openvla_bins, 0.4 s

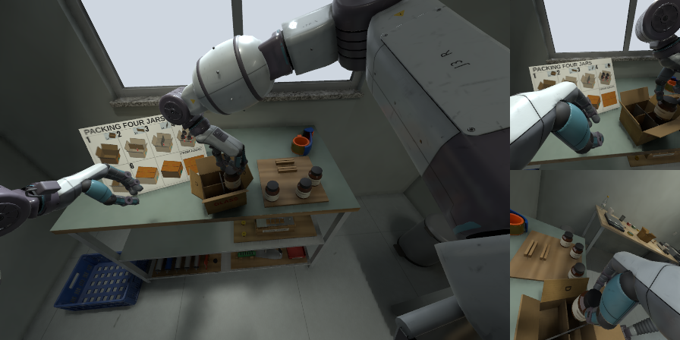R -82 -5 638, 1 70 72, 94 24 -24, 24, tips 21 27 153, 22 87 154, 9 56 79. L -351 70 531, 48 46 75, 27 73 -63, 21, tips 22 -37 153, 29 -79 155, 6 -78 154. Base. Head -14 46. Camera 1495, 0 -70 -72

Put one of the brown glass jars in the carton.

129 152 154 128 128 128 17 129 128 129 128 128 128 128 128 128 128 128 128 128 128 128 44 128 128 128 128 128 128 128 128 128 128 128 128 128 128
